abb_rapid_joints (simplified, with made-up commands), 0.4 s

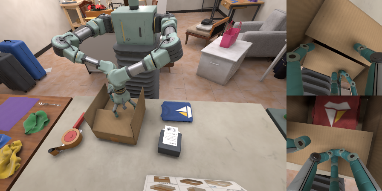R joints 91 22 -123 119 -150 67 27, 446 -46 915, 31 18 -93, -32 -91 -28, 0, tips 0 -4 146, 5 4 147, -5 4 146. L joints 92 14 -110 84 -111 84 15, 530 39 964, 1 0 -100, 87 -50 1, 110, tips 0 63 146, 55 -32 147, -55 -31 147. Torso joints 467. Base. Camera 965 300 1561, -67 -21 -71, -23 97 -7
T_ROB_R: MoveAbsJ [90.6,21.6,-123.3,119.3,-149.8,67.0,27.4], v10, fine, tool0;
T_ROB_R: g_MoveTo 0.0;
T_ROB_R: Set_thumb [0.0,-4.5,146.3];
T_ROB_R: Set_index [5.1,3.9,146.6];
T_ROB_R: Set_middle [-5.0,3.9,146.1];
T_ROB_L: MoveAbsJ [91.6,13.6,-109.8,83.7,-110.7,83.5,15.2], v10, fine, tool0;
T_ROB_L: g_MoveTo 110.1;
T_ROB_L: Set_thumb [0.0,62.6,146.4];
T_ROB_L: Set_index [54.7,-31.6,146.8];
T_ROB_L: Set_middle [-54.9,-31.4,146.6];
Set_torso [466.8];
Set_base [0.0,0.0,0.0];

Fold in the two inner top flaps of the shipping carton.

T_ROB_R: MoveAbsJ [90.1,21.7,-123.3,119.2,-149.8,66.6,27.5], v10, fine, tool0;
T_ROB_R: g_MoveTo 39.8;
T_ROB_R: Set_thumb [0.0,22.5,126.6];
T_ROB_R: Set_index [-27.2,-15.9,115.9];
T_ROB_R: Set_middle [26.0,-14.9,116.7];
T_ROB_L: MoveAbsJ [89.0,13.6,-110.7,84.6,-112.6,81.8,17.4], v80, fine, tool0;
T_ROB_L: g_MoveTo 109.4;
T_ROB_L: Set_thumb [0.0,62.6,147.5];
T_ROB_L: Set_index [54.4,-32.1,146.6];
T_ROB_L: Set_middle [-55.0,-31.9,147.4];
Set_base [0.1,-0.1,0.0];
